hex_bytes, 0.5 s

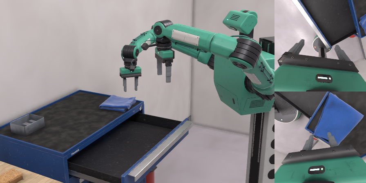R -54 655 1928, -2 100 1, -95 -2 -30, 51. L 105 476 1569, 0 100 0, -25 0 97, 110. Camera 1702, -1 33 94, 100 3 0

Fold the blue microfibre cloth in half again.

896842785747785C4E7E6806803802800800800000
